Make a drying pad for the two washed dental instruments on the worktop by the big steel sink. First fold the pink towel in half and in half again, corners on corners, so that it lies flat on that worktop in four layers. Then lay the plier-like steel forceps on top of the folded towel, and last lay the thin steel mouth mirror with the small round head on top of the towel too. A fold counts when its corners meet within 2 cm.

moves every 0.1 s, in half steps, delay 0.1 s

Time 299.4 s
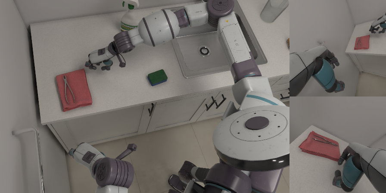C564 R467808432495600500400495502010t524537634i526579635m509554593e599720461 L473747300500600500587500450060t521482653i530402655m505402654e489706171

hold
R496502498 L496502500
L500500500
hold
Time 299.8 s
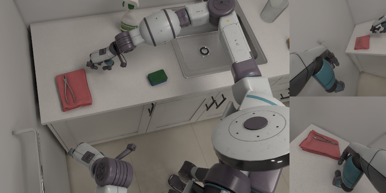C564 R467808432496600500400496501010t524537634i526579635m509554593e601719461 L473748300500600500587500450060t521482653i530402655m505402654e489706171

R504498500
R516500504500504500500
R533502511500508500500
R562500520500516500500
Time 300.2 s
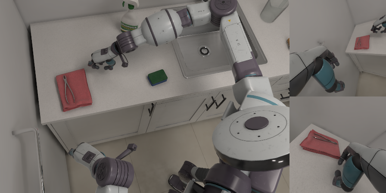C564 R470808432496600501400496503010t524537634i526579635m509554593e602719462 L473747300500600500587500450060t521482653i530402655m505402654e489706171

R590498526500522500500
R606498530500524500500e607508513
R612500533498526499500e610508507
R612500533499528497500e613510502
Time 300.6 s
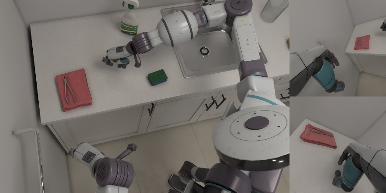C564 R490807438495600501402495520010t524537634i526580635m509554593e620721464 L473747300500600500587500450060t521482653i530402655m505402654e489706171

R612502533499528497500e614518496
R610498532501528498500e610514489
R613502534499526497500
R607498538499526497500
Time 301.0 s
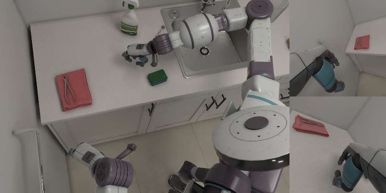C564 R514808445496600502408496540010t524537634i526580635m509554593e646725463 L473747300500600500587500450060t521482653i530402655m505402654e489706171

R598502546499526497500
R577504564499522497500
R555506582499518497500
R536508601501514498500
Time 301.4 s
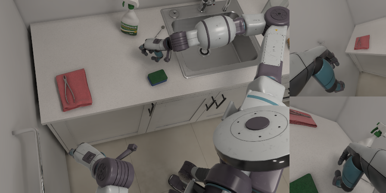C564 R534808457497600502417496555010t524537634i526580635m509554593e668728457 L473747300500600500587500450060t521482653i530402655m505402654e489705171

R523508613501512498500
R518508617500512500500
R519510615500512500500
R520508611501512498500
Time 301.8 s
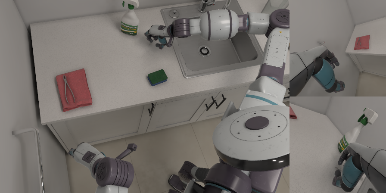C564 R540810484498600501423498564010t524537634i526580635m509554593e674730455 L473747300500600500587500450060t521482653i530402655m505402654e489705171

R516506600503512499500
R513506573502508501500
R508502548502504501500
R503500524
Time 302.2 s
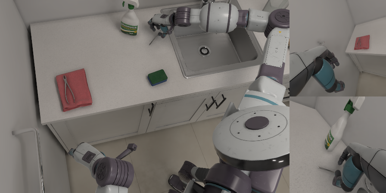C564 R543811500498600501427498568010t524537634i526580635m509554593e673730455 L473747300500600500587500450060t521482653i530402655m505402654e489705171

hold
hold
R501500498500502500500
hold
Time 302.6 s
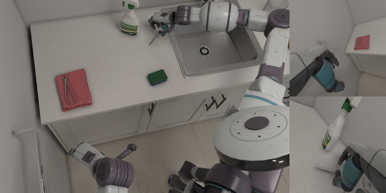C564 R544811501498600502428497569010t524537634i526580635m509554593e673730455 L473747300500600500587500450060t521482653i530402655m505402654e489705171

R500500500
R500502500
R498512499
R498524499
R498538499
